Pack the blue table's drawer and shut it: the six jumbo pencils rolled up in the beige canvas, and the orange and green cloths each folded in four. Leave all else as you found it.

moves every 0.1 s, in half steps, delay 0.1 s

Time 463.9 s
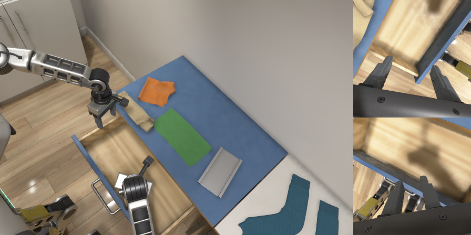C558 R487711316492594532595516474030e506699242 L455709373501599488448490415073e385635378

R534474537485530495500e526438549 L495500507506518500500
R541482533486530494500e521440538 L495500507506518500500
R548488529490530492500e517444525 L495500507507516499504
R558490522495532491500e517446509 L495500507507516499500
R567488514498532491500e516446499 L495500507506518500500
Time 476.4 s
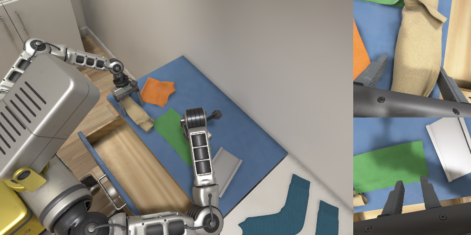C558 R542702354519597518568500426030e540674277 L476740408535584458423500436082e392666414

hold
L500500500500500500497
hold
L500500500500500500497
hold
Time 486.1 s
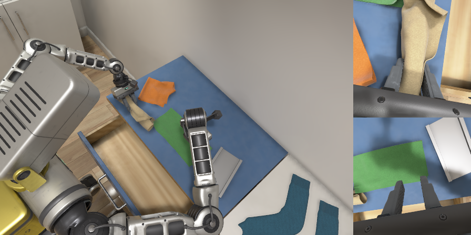C558 R542702354519597518568500426030e540674277 L476740408535584458423500436030e392666414

L497490500
L497484497
L497480494
L496478493
L496478493500500500497
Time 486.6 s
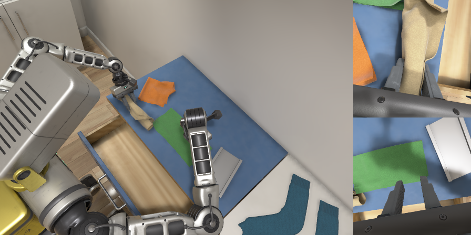C558 R542702354519597518568500426030e540674277 L475736407535584458423500436029e390663414

L495482494
L496486496
hold
hold
hold
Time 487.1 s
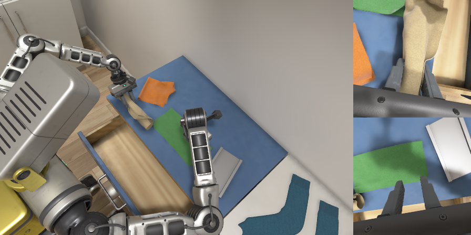C558 R542702354519597518568500426030e540674277 L474733406535584459423500436029e389662414

hold
hold
L497498494
L496496487
L493496477
L489496467
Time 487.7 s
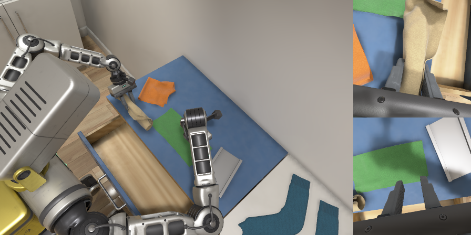C558 R542702354519597518568500426030e540674277 L474732404535584458423500436028e387661414

L486494458
L487494453e486484499
L485496451
L487498450
L488500449
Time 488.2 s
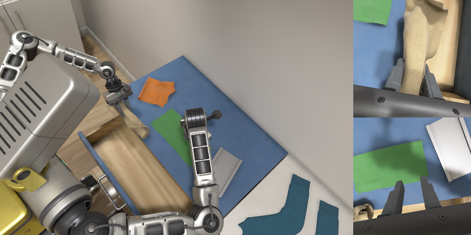C558 R542702354519597518568500426030e540674277 L470731392535584459423500436028e383658414

L490502450
L490504450
L492506450
L492508450
L494510449e516490499
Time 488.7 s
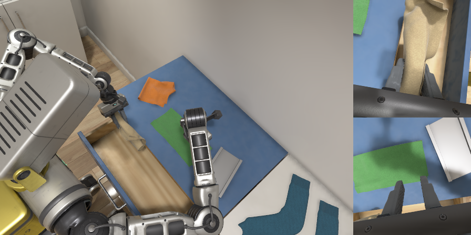C558 R542702354519597518568500426030e540674277 L467732378535584459423500436028e384656414

L495514450e521488500
L495520453
L498528459
L502536466e527520500
L502544476e520534501
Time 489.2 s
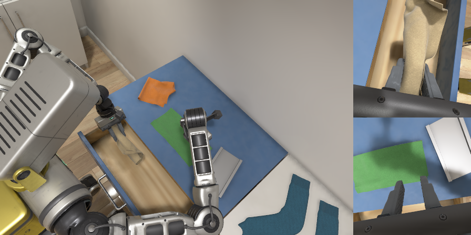C558 R542702354519597518568500426030e540674277 L466737366535584459423500436028e390655414

L502548485499498501500e517536501
L502548490e519534497
L500546492500498500500e511536498
L502528496
L501508499
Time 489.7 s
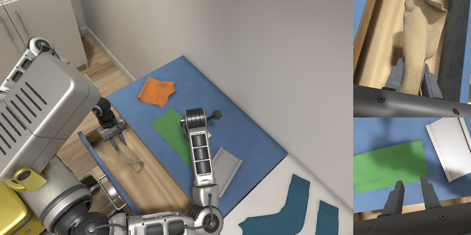C558 R542702354519597518568500426030e540674277 L467751361535584458424499435028e395666414

hold
hold
L499500501
L499504501500498500500
L500510503500496500500
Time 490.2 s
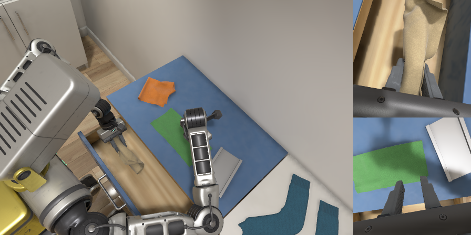C558 R542702354519597518568500426030e540674277 L467752361535584459425500434028e395666414

L500512503500496500500e494514500
L500510503500496500500e496516498
L500510503e494512500
L501510501500496497500
L500510503
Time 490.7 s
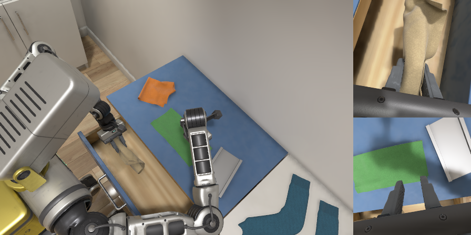C558 R542702354519597518568500426030e540674277 L467755362537584460427500432028e394669414

L500510503500496500500
L500510503e496514498
L500510503500494500500
L501510507500492500500
L503510506500492500500
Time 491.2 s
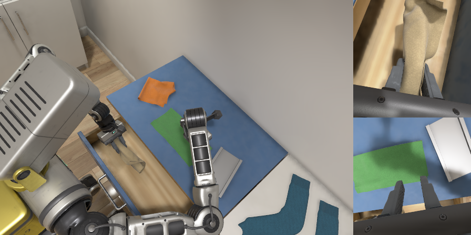C558 R542702354519597518568500426030e540674277 L467758363539584462430500428028e393672413

L503508506500492500500
L501508507499490499500
L501508507499490499500
L501508507500490500500
L501508510500486500500
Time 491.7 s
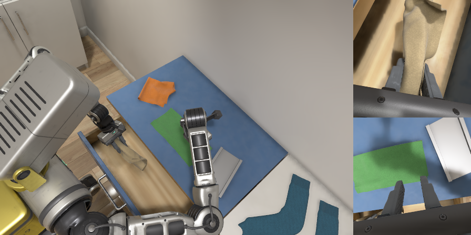C558 R542702354519597518568500426030e540674277 L468761365543584466437500422028e391675413

L501508510500482500500
L502506511500482500500
L502504511500480500500
L502502514500478500500
L502502514500478500500e483516496
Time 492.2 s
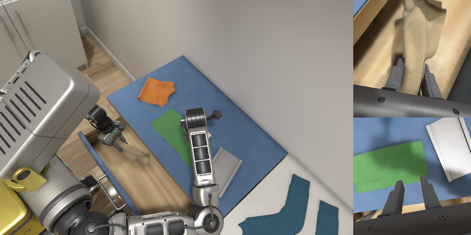C558 R542702354519597518568500426030e540674277 L468762368548584474453500412028e386680412

L502502514500476500500e486514497
L504500513500476500500e483522494
L502500514501476499500e482524492
L502502514501474499500
L504500513500474500500
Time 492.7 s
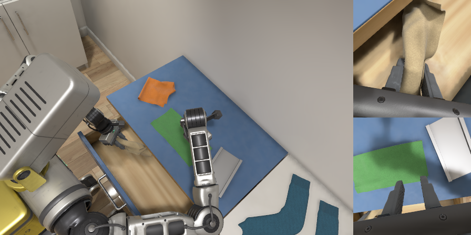C558 R542702354519597518568500426030e540674277 L469763372553584487475500403028e382686410

L502500514500474500500
L502500514500472500500
L502500514500472500500
L504500513500472500500
L504502513499472499500
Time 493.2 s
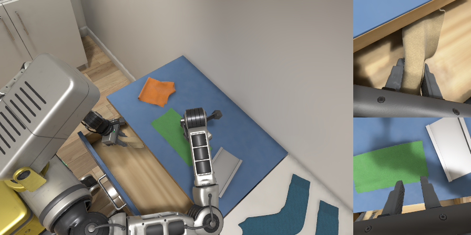C558 R542702354519597518568500426030e540674277 L470763376554584501501500400028e380692408

L502502514499474499500
L501500513501474499500
L499500511501472499500e507514493
L498500510500472500500e509512495
L497500508500474500500
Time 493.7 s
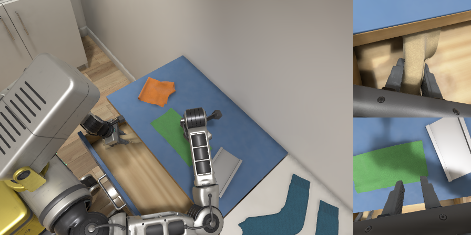C558 R542702354519597518568500426030e540674277 L470763380553584515528500404028e381696406

L494502505500474500500
L494502505500472500500
L496502504500472500500e524498502
L494506505500474500500e551460521
L493508507500476500500e557450524
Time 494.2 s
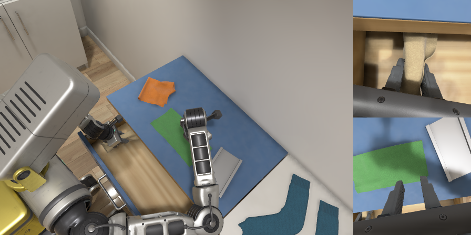C558 R542702354519597518568500426030e540674277 L468764381547584528551500414028e387696406

L493508504500482500500e546462515
L493510501501488501500e538472509
L493510501501490501500e529480506
L493510501500490500500e524486502
L496510501500492500500e521488502
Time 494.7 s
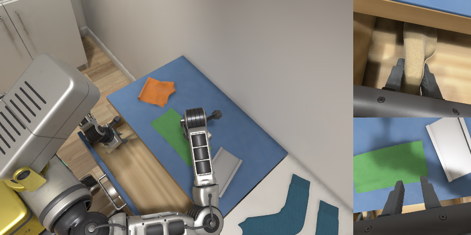C558 R542702354519597518568500426030e540674277 L466767382543584534562500422028e397689409

L497510500e523486501
L497510500e523484501
L499510499499498501500e523484501
L497510497e524486500
L497510497e526484498
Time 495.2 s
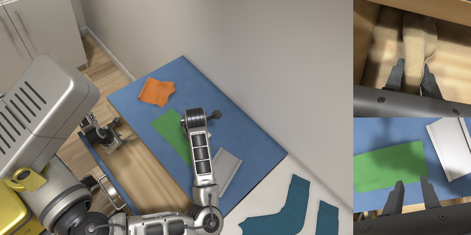C558 R542702354519597518568500426030e540674277 L466770382542584535564500423028e403685409

L497510500e527482497
L497510500e530480497
L497512500e531482496
L497510500500498500500e531484493
L497508500e522490494
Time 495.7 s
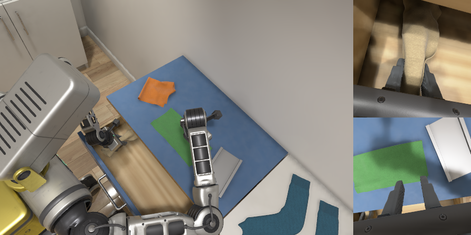C558 R542702354519597518568500426030e540674277 L465772382542584535564500424028e411680408

hold
hold
hold
hold
hold
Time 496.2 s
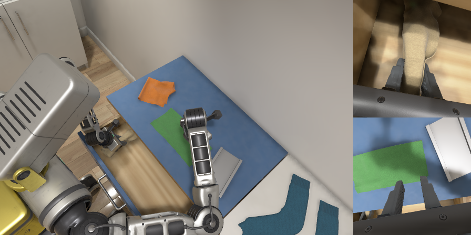C558 R542702354519597518568500426030e540674277 L465773382542584536565500424028e412679407

L500502500499500501506
L500500500499500501514e489508502
hold
L499498499500502500510
hold
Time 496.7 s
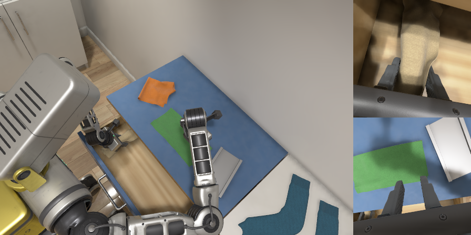C558 R542702354519597518568500426030e540674277 L465773382542584535564500423052e411680408

L500500500500500500510
hold
L500502500500500500506
hold
L500498500
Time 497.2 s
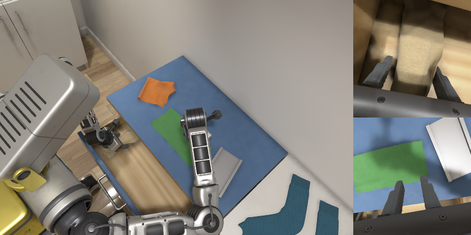C558 R542702354519597518568500426030e540674277 L465773382542584535564500423068e411680408

L500492497
L500482497e487500504
L499470496e477500507
L496460496
L496448493
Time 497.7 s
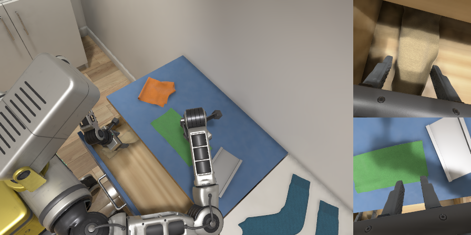C558 R542702354519597518568500426030e540674277 L464768381542584535564500423068e408680409

L498436491500500500492
L500428492500504500500e495450510
L502424493500508500487e492442510
L507424493500514500500e490440507
Re500500500 L514424495500520500494e484436506
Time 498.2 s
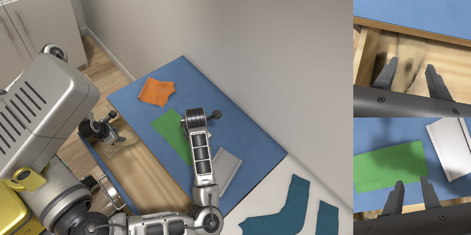C558 R542702354519597518568500426030e540674277 L465746378544584532559500419050e404665412

L521428497500524500500e481436503
L526432498500526500500e485436498
L528442498500526500500
L527454500500522500500
L515474502500512500500
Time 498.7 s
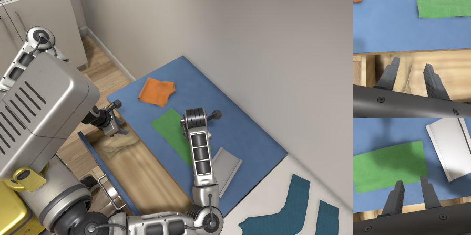C558 R542702354519597518568500426030e540674277 L471729378550584521539500408044e400649412

hold
L501500501
hold
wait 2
L500502500
hold
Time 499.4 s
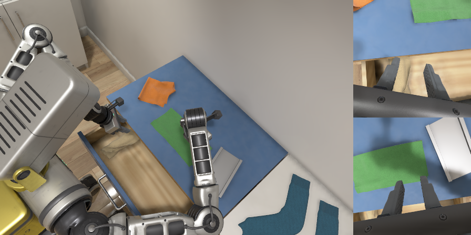C558 R542702354519597518568500426030e540674277 L472728378550584520538500407044e399648412

L499502501
hold
L500500500
hold
R500504503 L504498499503508503500
R500510508499500501500 L511494498508520506500
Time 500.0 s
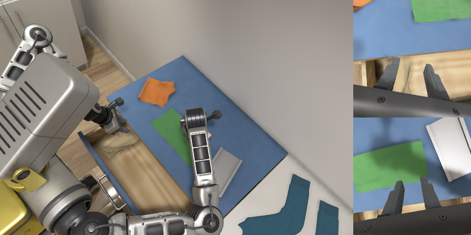C558 R542702354519597518568500426030e540674277 L472728378550584520538500407044e399648412

R501514513 L517490495511528509503
R502514514499500501500 L517490495512530510500e522462485
R499514514499500501503 L516490494512532510500
R499512514499500501500 L516490494512532510500
R502512514 L517490495512530510500
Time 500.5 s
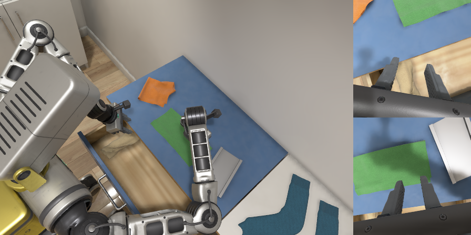C558 R542705358518597516568500426033e539675281 L476726377548586516510513401047e405639408

R502514514499500501500 L517492495514530512500e519486491
R499514514 L517492495514530512500e516494494
R499514514499500501500 L516492494511530512503
R501514513 L516490494512532510500
R501514513500500503500 L516492494512532510500
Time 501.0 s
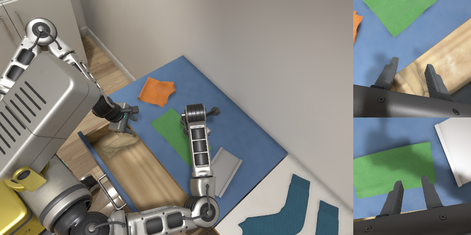C558 R542709362517598515568500426033e538676285 L481723375542590513479524405050e410635405

R501514513 L514494495512530510500
R501514516499500501500 L513496496514530509500
R501514516 L512496495515530508500e519482482
R501512513499500501500 L512496495514530506500e519482482
R501512513 L512496495512530508503
